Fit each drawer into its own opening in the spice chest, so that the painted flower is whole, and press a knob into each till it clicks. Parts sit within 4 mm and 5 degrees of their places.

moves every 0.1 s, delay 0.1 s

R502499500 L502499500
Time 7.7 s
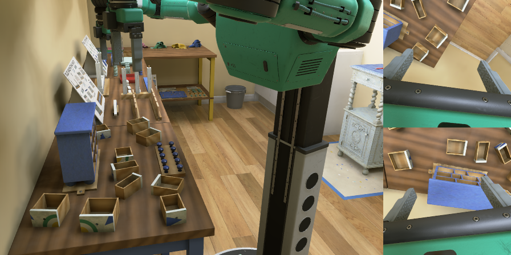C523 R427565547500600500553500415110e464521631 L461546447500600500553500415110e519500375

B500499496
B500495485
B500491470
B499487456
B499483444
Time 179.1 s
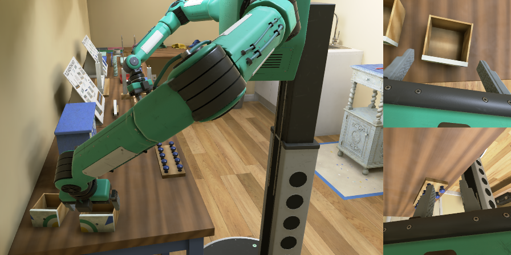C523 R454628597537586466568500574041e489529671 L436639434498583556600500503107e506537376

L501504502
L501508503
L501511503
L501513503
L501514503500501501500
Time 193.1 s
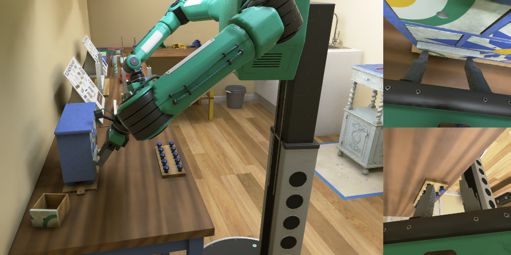C523 R454629597537586466568501574041e488529671 L420642504445583489480500598062e474568424

L496499498
L496499498
L497499498
L501499499
hold
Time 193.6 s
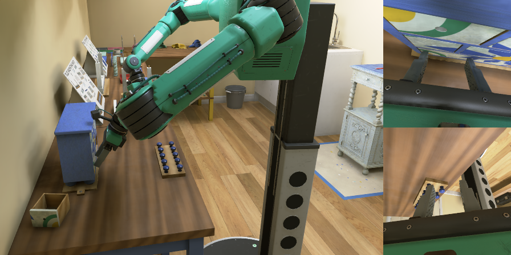C523 R454628597537586466568501574041e488529671 L418642504445583488480500598062e474568425

hold
hold
hold
hold
L503498500
L506498501
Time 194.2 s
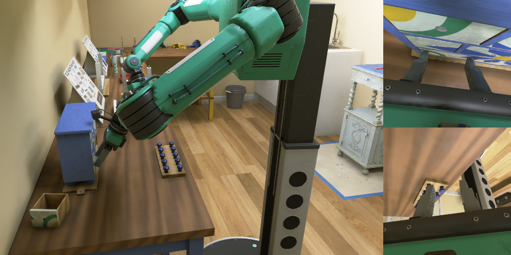C523 R454628597537586466568501574041e488529671 L418642504445583488480500598062e474568424

L510499502
L514500502
L517500501
L519499499500501500500
L519498497500504499500
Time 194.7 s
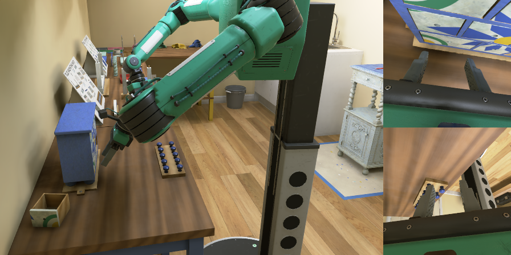C523 R454628597537586466568501574041e488529671 L425641505445583489480500598062e475569424

L518498495500506499505
L516497492499508498500
L515496488499511498500
L512496485499514497500e504483476
L510496481499515497500e505480474
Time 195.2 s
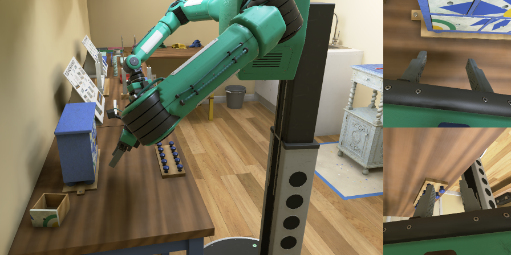C523 R454629597537586466568501574041e488529671 L433640501446584496496502600067e478567416

L508496479500516497500e507479473
L508495479500516496504
L508494479499516496500
L507494480499517497505
L508495480499517497500
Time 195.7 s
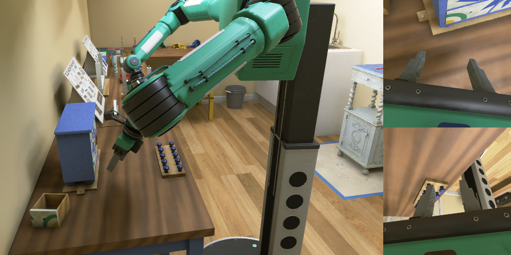C523 R454628597537586466568501574041e489529671 L437638490453588510526503596073e482556402

L508495479499516497500
L509495479499516496500e508474482
L508495479499517496504e507472483
L507495478499517496500e507473485
L507496478499517496500e506474487
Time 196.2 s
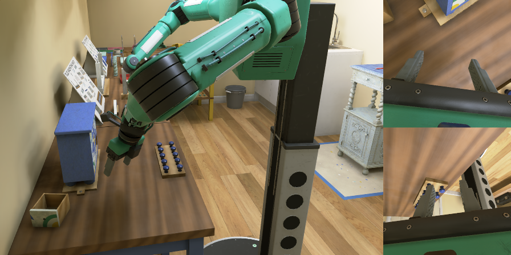C523 R454628597537586466568501574041e488529671 L441636479464591522555502583077e488543390

L504496478499517497500e503474491
L501496478498516497504
L497497478498516498500e501480496
L493498478498517498500e503487496
L490499477498517498500e503493497
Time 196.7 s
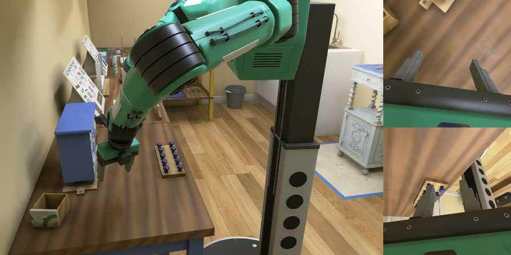C523 R454628597537586466568501574041e488529671 L441634467476593528578501562081e490530385

L487498478497517499503e502497498
L485498478497517499500
L484499478497517499500
L483500478497517499500
L482500477497517499503
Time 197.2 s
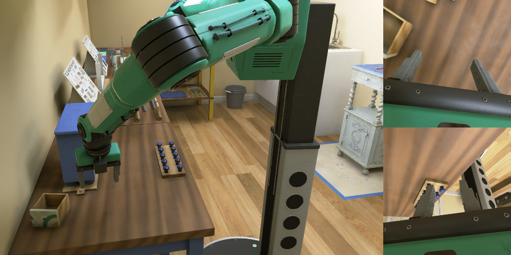C523 R454628597537586466568501574041e488529671 L432634455488595529594501535084e491527383

L482499477498517499500
L482499479498516499500
L481501482498513499500
L478502485498511500500
L475502489498509500500
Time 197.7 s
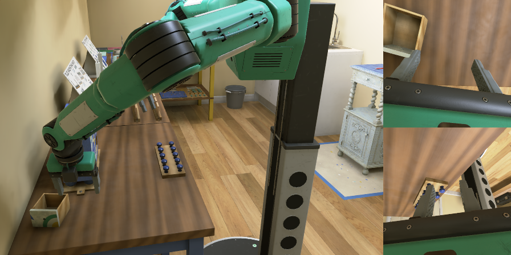C523 R454628597537586466568501574041e488529671 L421634444498596528600500507087e488529386

L473502492498506500505
L474504496499504500500
L475504498500502500497
L478503499500501501500
L483502499
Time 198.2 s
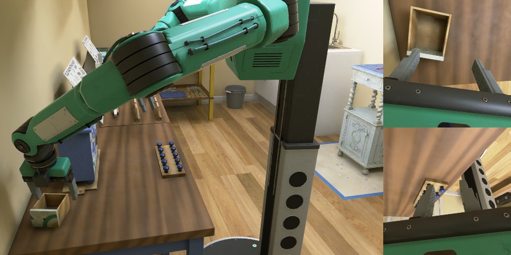C523 R454628597537586466568501574041e488529671 L407636441501596527600499498089e480534394

L488501499
L492501499
hold
hold
hold
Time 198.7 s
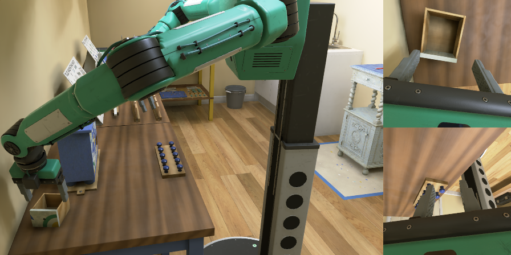C523 R454628597537586466568501574041e489529671 L401638441500596526600500498089e477537399

hold
L501499500
L500501500
L499503500
L498504500
L498504500
L498504500
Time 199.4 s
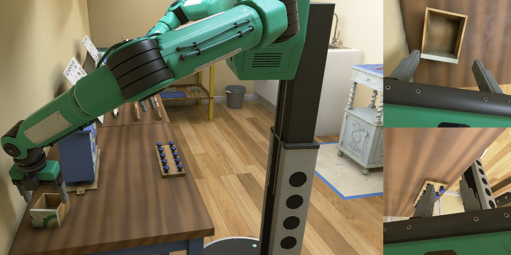C523 R454628597537586466568501574041e489529671 L401639441500596526600500498089e476538400

L498504500
L499504499
L499504499499500500500
L499504500
L499504501
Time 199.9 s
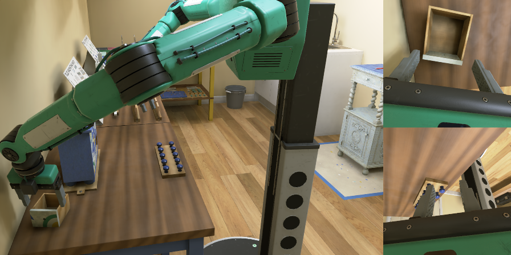C523 R454628597537586466568501574041e488529671 L399642441501597526600500498089e475540402

L499505501
L499505500
L500505499
L501505499
L501505500
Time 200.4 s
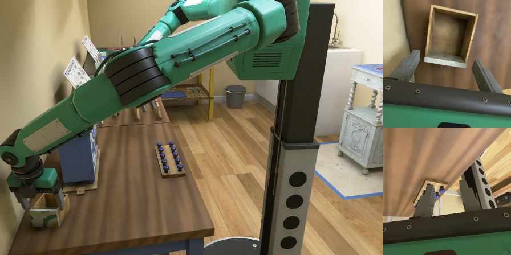C523 R454628597537586466568501574041e489529671 L398644441501597525600500498089e474542404

L501504500
L501504500
L501505500
L501505500
L501505499
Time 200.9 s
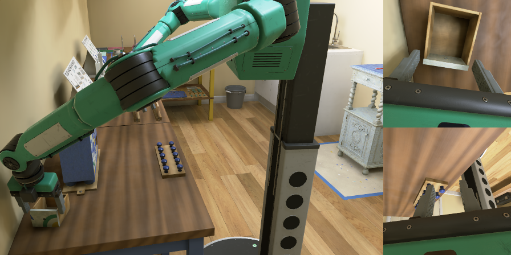C523 R454628597537586466568501574041e488529671 L398648441501597525600500498089e474544405

L501505499
L501505500
L501504500
hold
hold
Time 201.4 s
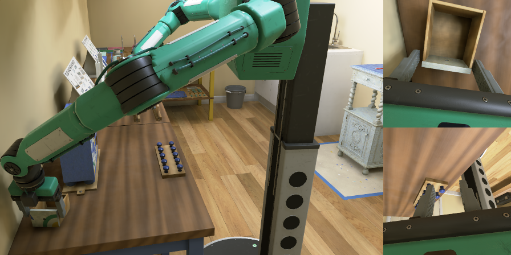C523 R454628597537586466568501574041e488529671 L398651441501597525600500498089e474547407

hold
L501499500
hold
L501499501
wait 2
L501499500500500500475
hold
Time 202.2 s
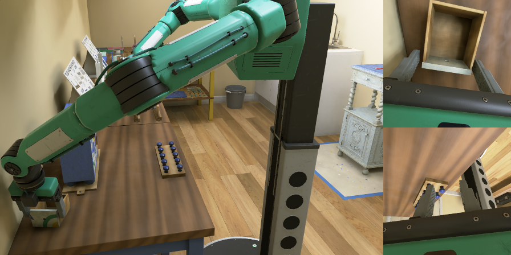C523 R454628597537586466568501574041e488529671 L398651441501597525600500498089e473547407

hold
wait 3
L502497500
L504495500e498496501
L506492501e499493497
L510490502e502492493
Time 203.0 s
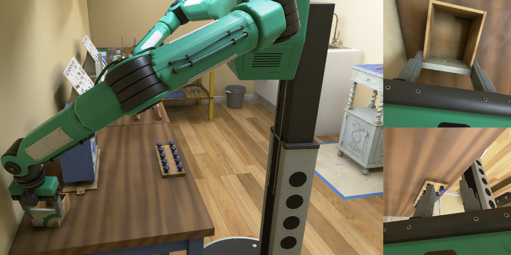C523 R454628597537586466568501574041e488529671 L398651441501597525600500498074e473546407

L517489502e506490488
L522488503501499500500e509488484
L528488505501498500500
L533488506500498500500
L536489509500496500500
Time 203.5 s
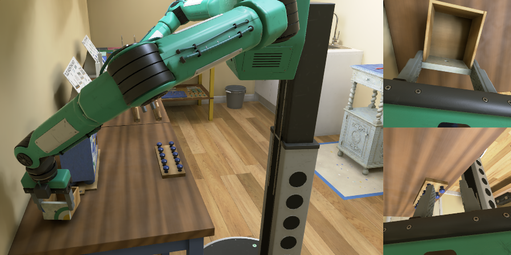C523 R454629597537586466568500574041e489529671 L407645443500597526600500499074e478539398

L539491512501494499500
L539493515501493499500
L537494517500491500500
L536495521500488500500e504488494
L535495525501486499500e505496495
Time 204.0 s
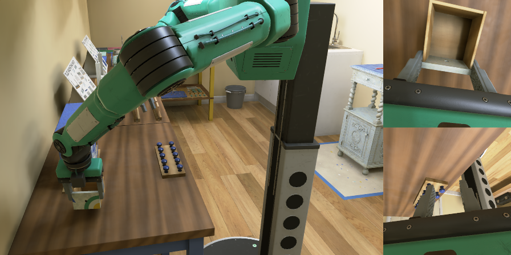C523 R454628597537586466568501574041e488529671 L427641450497597525599500511074e486531388

L533495529501484499500e507506495
L531496530500483500500e504509498
L526497529500483500500e499509503
L521497529500482500500e495510506
L516498529501482500500
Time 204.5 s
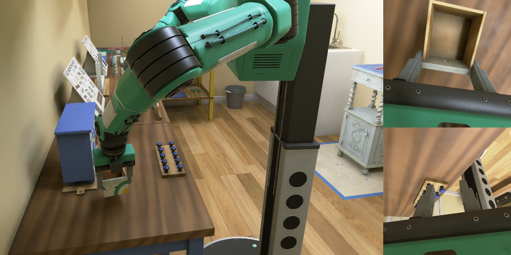C523 R454628597537586466568501574041e489529671 L444639465490597523592500540074e488532386

L511498529501483500500
L505498528500483500500
L502499528500482500500
L498500528500482500500
L496501528500483500500e484516522
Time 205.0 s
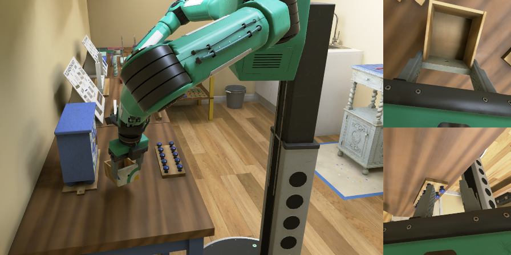C523 R454628597537586466568501574041e489529671 L448639480483597519574500568074e484541392

L496500527500483500500e484515524
L496500527500482500500e485516524
L496499528500482501500e486517525
L497499528500483501500e487517526
L497498527500483500500e485511528
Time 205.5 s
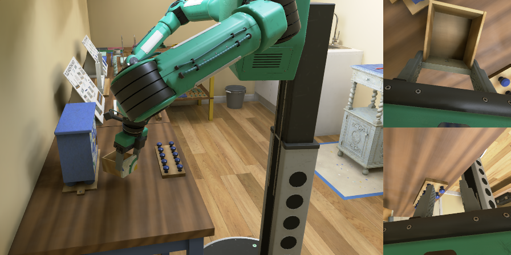C523 R454629597537586466568501574041e488529671 L446639496478597512547500588074e476550405

L498499527501483500500e484508530
L497499526500484501500
L497499526500484501500
L495499527500485500500
L494499527500486500500
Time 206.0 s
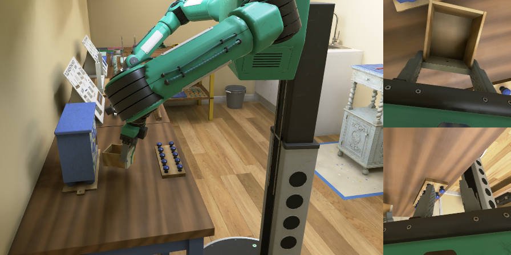C523 R454629597537586466568501574041e488529671 L444639511474597504517500598074e469556421

L492499527500488500500
L491500527500489500500e491507532
L489500528501490501500e491505533
L488500527501491501500
L489500525500492500500
